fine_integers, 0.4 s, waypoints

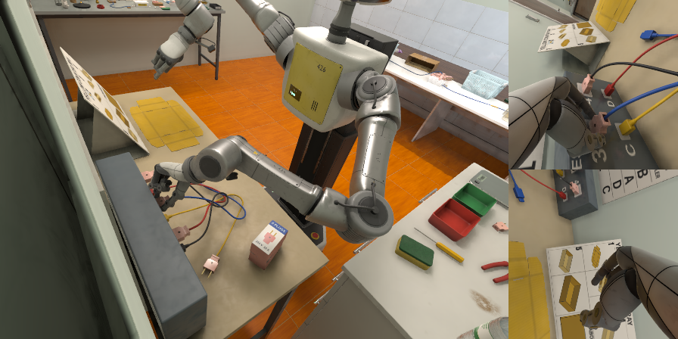R 517 -360 253, 31 -46 -83, 82 57 -1, 30, tips 13 19 134, 16 83 135, 7 47 80, -11 43 71. L 712 111 133, 52 4 -86, -11 99 -2, 15, tips 15 -29 134, 17 -72 135, 7 -49 67, -12 -47 60. Base. Camera 834 571 686, -50 -54 -67, -81 57 14
51689,-35953,25313,12038,23031,-3772,2952,1340,1897,13393,1626,8266,13532,715,4672,7972,-1106,4327,7094,71223,11079,13341,-1550,25924,126,1492,1512,-2942,13377,1675,-7177,13475,728,-4931,6710,-1156,-4702,6024,0,0,0

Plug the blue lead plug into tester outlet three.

51664,-35988,25361,12039,23030,-3769,2967,1352,1901,13394,1624,8252,13530,716,4673,7981,-1111,4379,7052,71155,11155,13316,-1618,25774,84,1812,1479,-2700,13345,1680,-7479,13467,731,-4931,6636,-1155,-4699,6031,-17,22,10
